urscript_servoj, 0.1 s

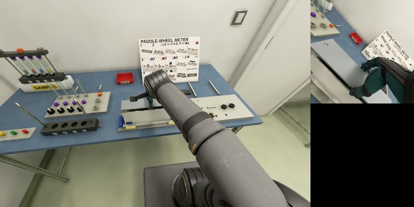R joints 3 -23 22 119 -4 47 21, 391 127 141, 1 1 -100, 100 2 1, 53, tips 13 7 105, 19 72 106, 6 72 105. Torso joints 408. Base. Head -7 47. Camera 18 150 530, 68 -8 -73, -12 -99 0
servoj([0.0482, -0.4089, 0.3859, 2.0755, -0.0666, 0.8230, 0.3744])
rq_move(88)
set_thumb([0.013, 0.007, 0.105])
set_index([0.019, 0.072, 0.106])
set_middle([0.006, 0.072, 0.105])
set_torso([0.408])
set_base([0.000, 0.000, 0.0000])
set_head([-0.1190, 0.8220])

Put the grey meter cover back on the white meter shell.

servoj([0.0442, -0.4074, 0.3800, 2.0741, -0.0562, 0.8272, 0.3703])
rq_move(135)
set_thumb([0.013, 0.026, 0.103])
set_index([0.019, 0.064, 0.105])
set_middle([0.006, 0.063, 0.104])
set_base([0.000, 0.000, -0.0001])
